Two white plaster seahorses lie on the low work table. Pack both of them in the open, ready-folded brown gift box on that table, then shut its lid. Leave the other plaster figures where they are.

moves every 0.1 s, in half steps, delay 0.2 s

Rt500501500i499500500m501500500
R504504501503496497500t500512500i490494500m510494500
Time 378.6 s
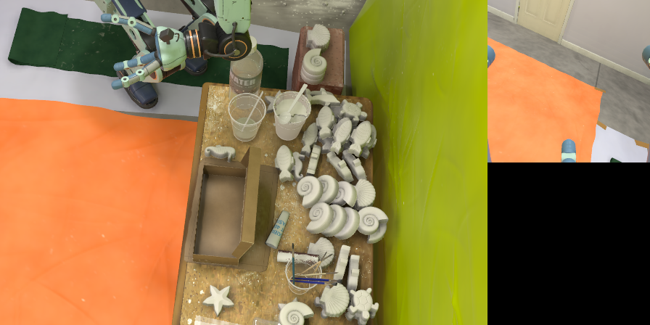C562 R449823480402507482483517597142t500418647i571541647m429541647e502735518

R513512501508492490500
R519520501511486485500t500510499i491495499m509495499
R525528502516482480500t500507499i491495499m509495499
R530530503519480477500t500506500i490495500m510495500
R530530503518480475500t500505500i490494500m510494500
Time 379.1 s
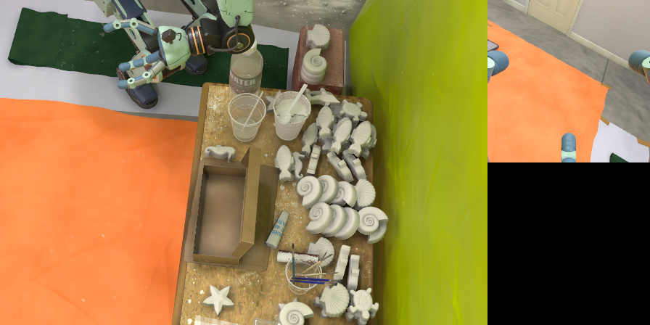C562 R453827481405518474475511596118t500433646i558533647m442533647e503732521

R529528501518480475500t500506500i489494500m511494500
R529530501518480475500t500507500i490494500m510494500
R527530501518482475500t500508500i490494500m510494500
R527530500520482474500t500509500i490494500m510494500
R527530500521482476500t500509500i490494500m510494500
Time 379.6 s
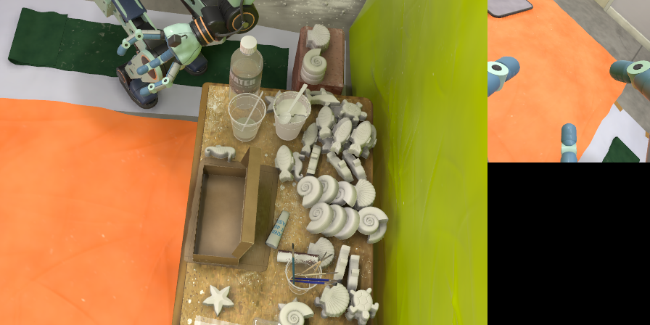C562 R461836481418544463460502591087t500443647i542524647m458524647e503724526

R527530501521482476500t500509500i490494500m510494500
R527530501520480474500t500511500i491495500m509495500
R529530499522480474500t500512500i496497500m505497500
R527530500523480476500t500512500i497498500m503498500
R527530500521480476500t500503500i495497499m505497499
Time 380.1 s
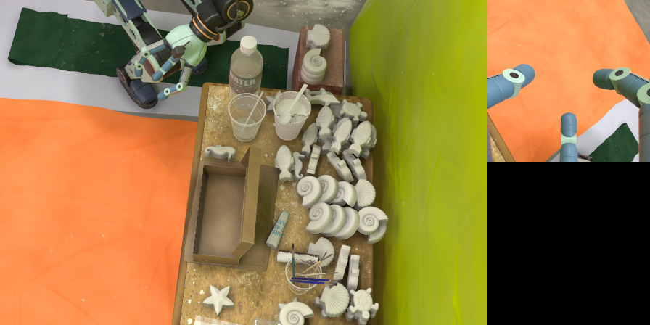C562 R469845481438568461444496583055t500459647i529516647m472516647e499719529

R527530500520478474500t500512496i481489492m519489492
R529530499520478474500t500505499i495497498m505497498
R527528500518478475500t500514496i488493495m511493495
R527530500518478475500t500498502i510506504m489506504
R525530500518478475500i510506504m490506504
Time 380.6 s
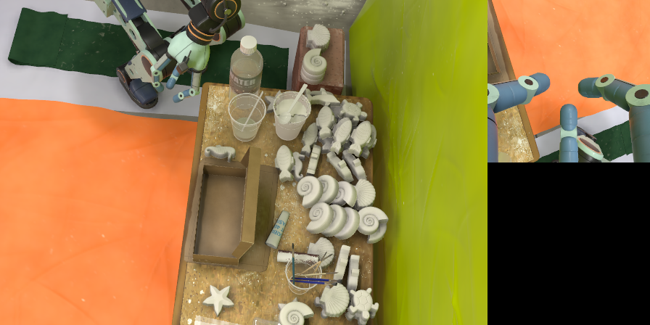C562 R478854481462586466428495569028t500473644i517510643m483509643e495717528

R524530498518478473500
R524530498518478473500
R526530498516476473500
R526530498514476474500
R527532500514476472500
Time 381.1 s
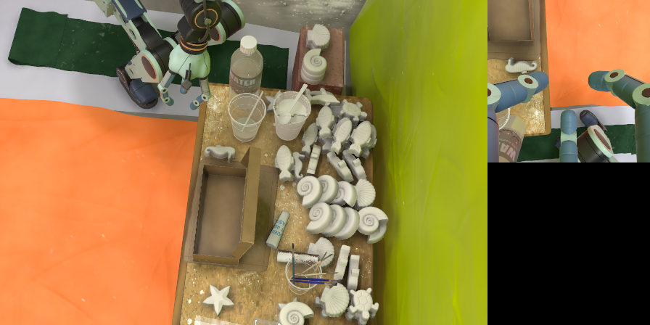C562 R485863481490597476415504552045t500469646i526515647m474515647e490719524

R526530498512478472500
R526530498512478472500
R528528495509478471500
R528528497509478471500
R526534498509480471500
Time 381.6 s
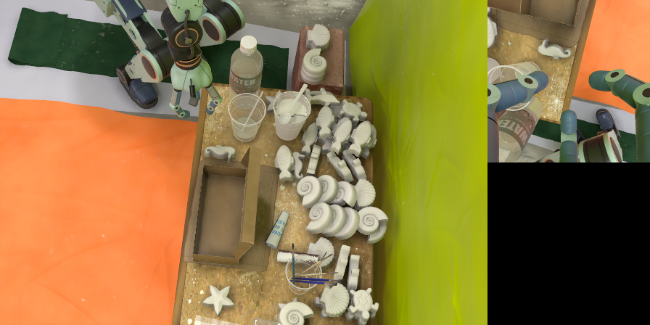C562 R493871481518598488408521534046t500469646i527515647m473515647e485727516

R526542498510480473500
R522546497507486480500
R517546496504494493500
R511536495502498500500
hold
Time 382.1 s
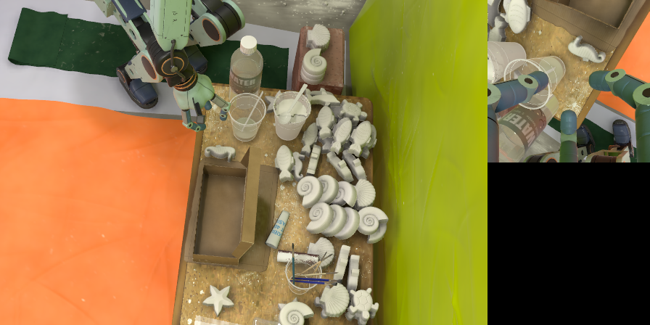C562 R500882481537593499410536523046t500469646i527515647m473515647e482740508

R500502500
hold
hold
R506514499
R516538496500498500500
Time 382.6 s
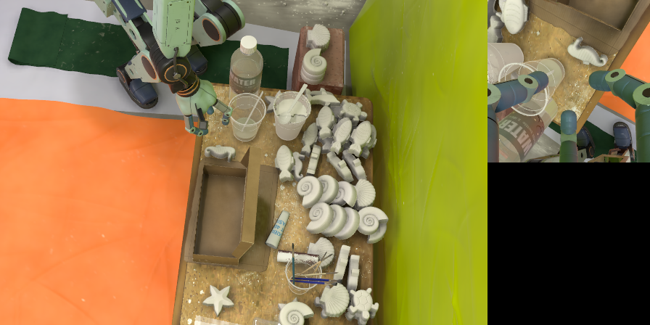C562 R501884481537593499410536523046t500469646i527515647m473515647e482742507

R526564496500496500500
R534582496498494499500
R534588496498494499500
R532588496498496500500
R526578496
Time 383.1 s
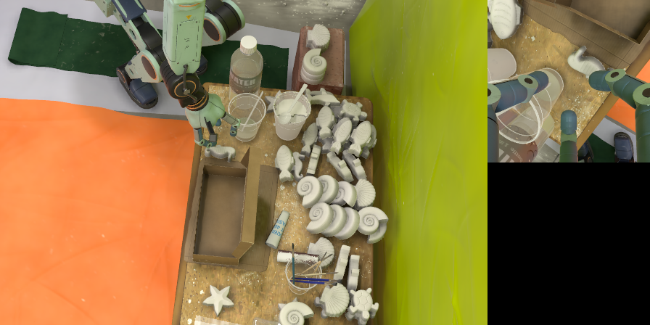C562 R508901480538593501409537519046t500469646i527515647m473515647e487759503

R518566498
R510548500
R506530500
R502516500
R500506500
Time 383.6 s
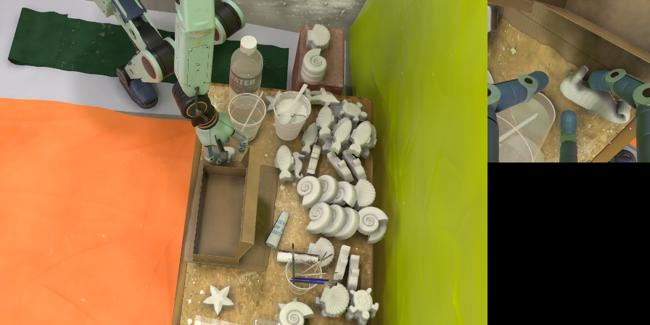C562 R512917479537593501409536518046t500469646i527515647m473515647e490774503

hold
hold
Rt500505500i496498500m504498500
R500502500
Rt500505500i496497500m504498500
R500504500t500505500i496497500m504497500
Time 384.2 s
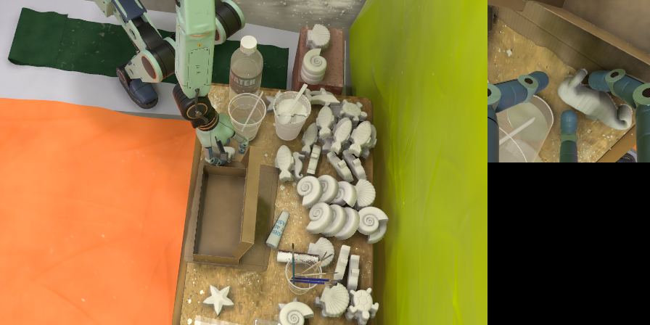C562 R512918479537593500409537518042t500472646i525514647m475514647e490775503

Rt500504500i496497500m504497500
R500502500t500505500i495498500m504497500
R500502500t500505500i495498500m505498500
Rt500505500i495498500m505498500
R500502500t500505500i499500500m501500500
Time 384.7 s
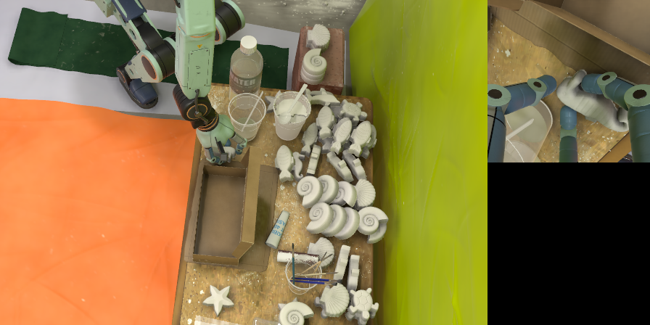C562 R512919479537593500409537518028t500479646i519511647m480511647e490776503

R500504500t500502499i495498498m505498498
Rt500506496i489494494m511494494
Rt500511494i483491491m517491491
Rt500512494i482491491m518491491
Ri482491491
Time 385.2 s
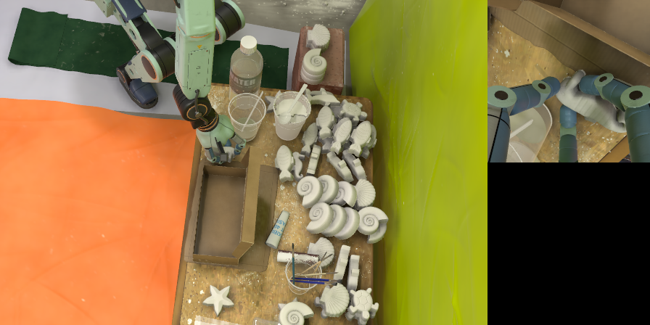C562 R512919479537593500409537518023t500482646i518509647m482510646e490776503

Rm516491492
hold
hold
hold
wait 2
R497482497500504500500
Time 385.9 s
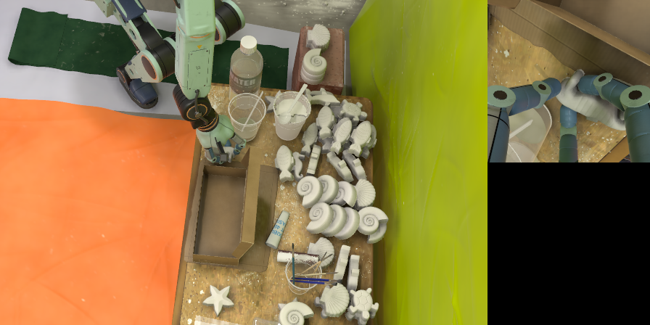C562 R512919479537593500409537518022t500483645i518509647m483509646e490776503

R494462491500510498500
R491448480501522496500
R488444468501532496500
R487440458501536496500
R488442451501538498500
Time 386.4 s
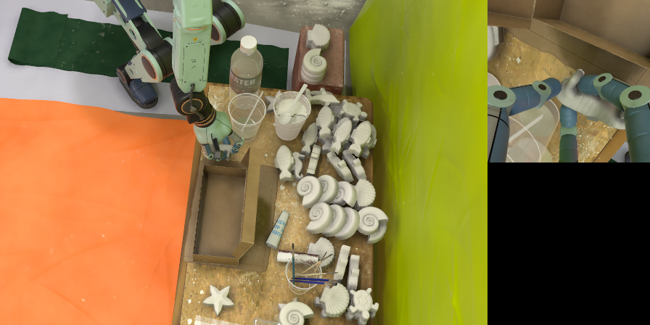C562 R510909475539592494414539532022t500483645i517509647m483510646e488767502

R494450444501538498500i482492490
R501460438500538498500
R500482434500538500500
R500502432502538501500
R512512431503538503500
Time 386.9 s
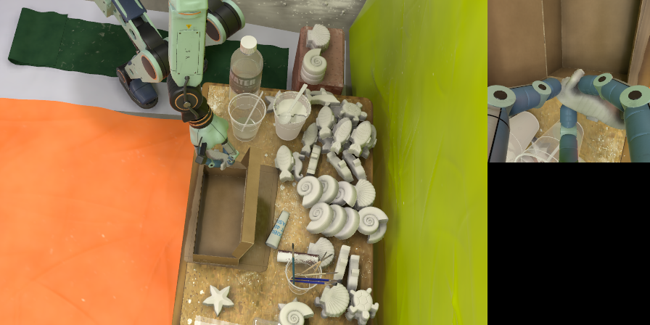C562 R509897459536591481431540561022t500483645i517509647m483510646e486759503

R525512436501538504500
R529518452499534504500
R528520470499526504500
R517514485
hold
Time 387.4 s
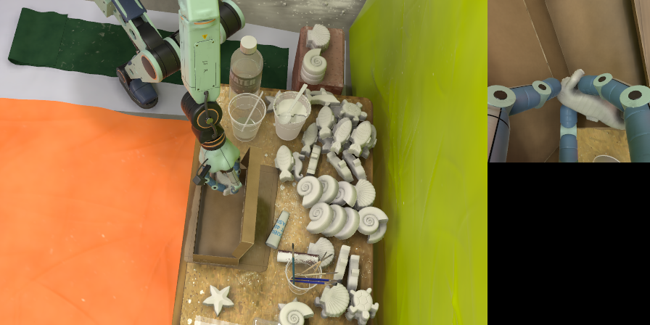C562 R514902444526593473452537580022t500483645i517509647m483510646e491767503

hold
hold
R500516500i481493490
R500532500499500502500
R500548500
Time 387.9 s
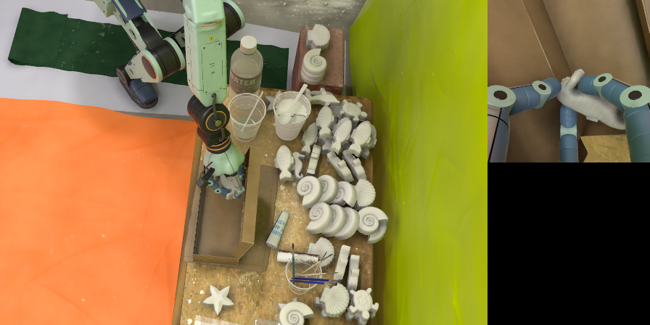C562 R514904444525593472453537580022t500483645i517509647m483510646e491769503

R500552498
R500548498
R500536498
R500524500
R500518500
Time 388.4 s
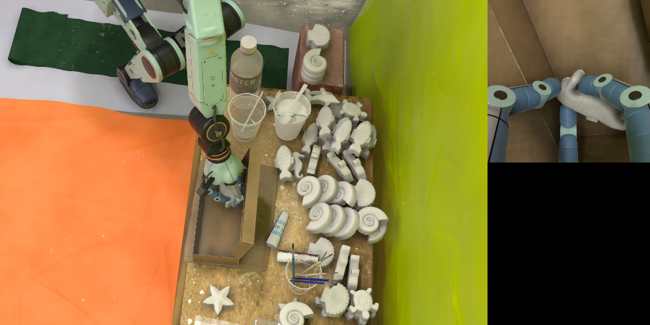C562 R514916444524593472453537580022t500483645i517510647m483510646e492781503

hold
hold
R500500500
hold
hold
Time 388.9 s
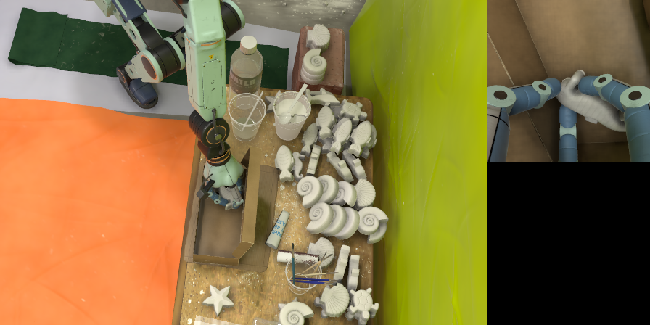C562 R514918444524593472453537580022t500483645i517510647m483509646e491783503

hold
Rt500509497i484493492m514493494
R500502500t500504499i493497497m506497498
Rt500499500i501500500m499500500
Rt500497499i503502500m498501500
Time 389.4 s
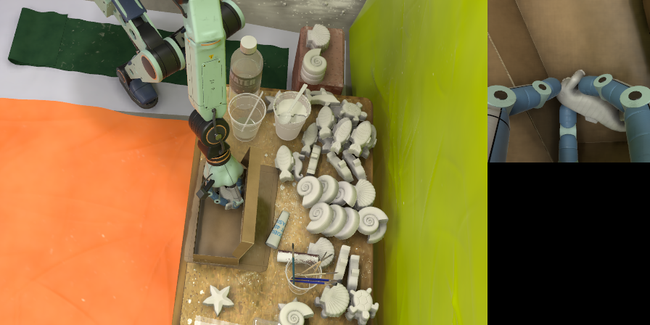C562 R514918444524593472453537580022t500483646i517510647m482509646e491783503

Rt500496500i504503500m496502500
Rt500490500i508505500m493505500
Rt500492501i507505500
Ri507505500m497503500
R500502500
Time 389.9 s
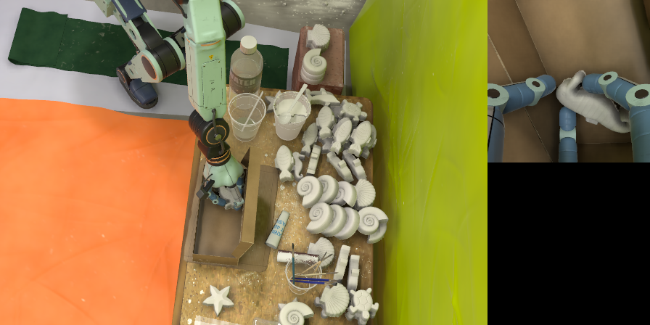C562 R514918444524593472453537580038t500473646i523513646m476513646e491783503

Rt500499500i505503501
R500500500
Rt500499500
R500498500
R500486500
R498472500500496500500i502502501
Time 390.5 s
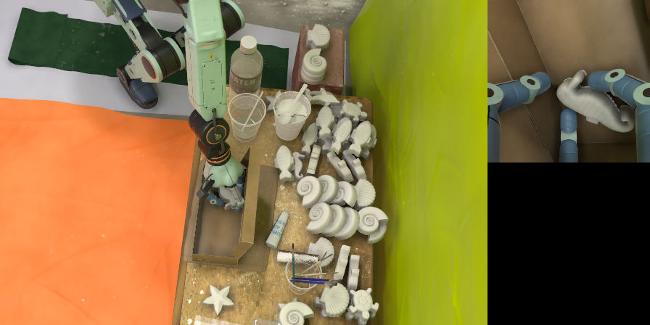C562 R514918444524593472453537580042t500472646i526515646m475514646e491783503

R488448503500490498500i498499500
R481428507500482498500i497498500
R479410514500474498500i497498500
R478400520497466497500
R490394525497464497500
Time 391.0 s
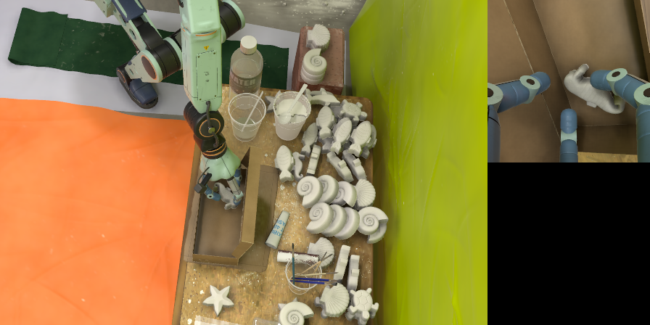C562 R512905445528592473445538575043t500471646i527515647m475514646e489767503

R508398531498466499500
R535408534498466500500
R562424534499464502500
R586452532497464505500
R600478531497464505500
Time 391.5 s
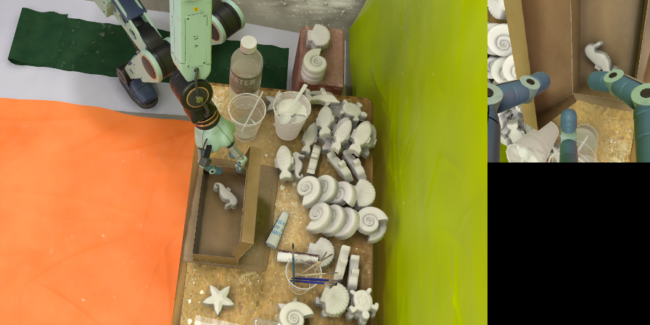C562 R515878452536591480426541553042t500471646i525515647m475514646e489743508

R602508528500464506500
R596536530500464506500
R584560531498466509500
R569576530499466511500
R559586529499466511500
